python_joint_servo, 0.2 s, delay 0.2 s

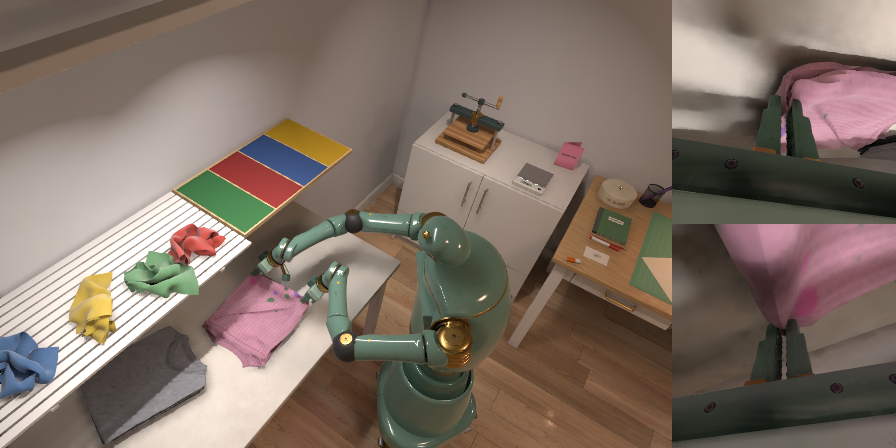R joints 89 20 -79 61 67 -78 -82, 764 -181 837, 59 -10 -80, 42 88 20, 6. L joints 92 3 -90 91 77 -101 -88, 562 -71 837, 52 -7 -85, 43 88 19, 7. Torso joints 215. Base. Camera 519 995 2302, -3 -71 -70, -100 -4 8
right.servo_j([1.554, 0.349, -1.373, 1.061, 1.164, -1.353, -1.438])
right.gripper.move(0.006)
left.servo_j([1.599, 0.056, -1.578, 1.581, 1.351, -1.760, -1.539])
left.gripper.move(0.007)
torso.move(0.215)
base.move(0.000, 0.000, 0.000)

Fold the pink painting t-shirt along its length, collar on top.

right.servo_j([1.555, 0.350, -1.375, 1.068, 1.156, -1.354, -1.430])
right.gripper.move(0.003)
left.servo_j([1.603, 0.057, -1.576, 1.583, 1.356, -1.764, -1.538])
left.gripper.move(0.006)
